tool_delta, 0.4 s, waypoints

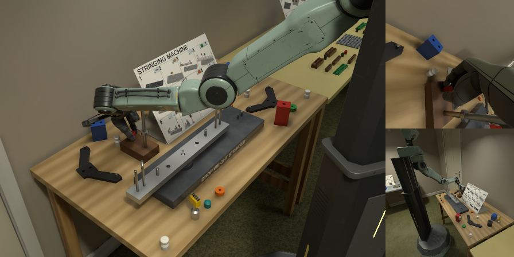R -215 825 1091, 33 94 6, -18 0 98, 13, tips 20 38 149, 31 70 151, 8 71 150, -13 52 68. Base. Camera 895, 0 59 81, 100 -1 0

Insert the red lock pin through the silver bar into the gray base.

R479499444500500500487t502511497i498493498m500495498r500500499 B500500500
